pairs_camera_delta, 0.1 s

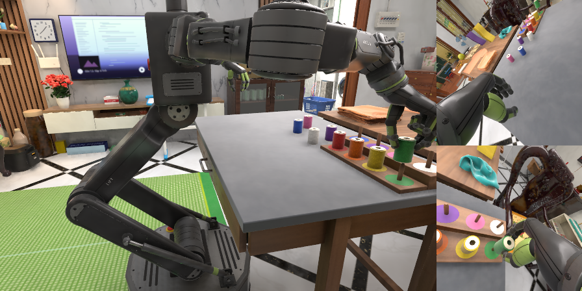R 427 -5 567, 4 95 32, 98 3 -19, 27, tips 15 28 124, 24 70 126, 6 68 125, -10 43 56, -22 42 51. L 97 -277 1226, 10 95 29, -86 -7 51, 30, tips 15 -25 124, 21 -69 126, 4 -69 125, -12 -69 122, -28 -72 109. Base. Camera 1041, -2 -94 -33

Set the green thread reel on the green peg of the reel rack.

R: position x=+0 y=+1 z=-1 rotation rx=+0.5 ry=+0.2 rz=-0.5 grip=-15 thumb thumb_x=+2 thumb_y=+15 thumb_z=-4 index index_x=-1 index_y=-11 index_z=-2 middle middle_x=+0 middle_y=-5 middle_z=-1 ring ring_x=+0 ring_y=+0 ring_z=+0 little little_x=+1 little_y=-1 little_z=+1 | L: position x=+0 y=+0 z=+0 rotation rx=-0.1 ry=+0.0 rz=+0.0 grip=-1 thumb thumb_x=+0 thumb_y=+0 thumb_z=+0 index index_x=+0 index_y=+0 index_z=+0 middle middle_x=+0 middle_y=+1 middle_z=+0 ring ring_x=+0 ring_y=+1 ring_z=+0 little little_x=+0 little_y=+0 little_z=+0 | base forward=+0 left=+0 turn_left=+0.0
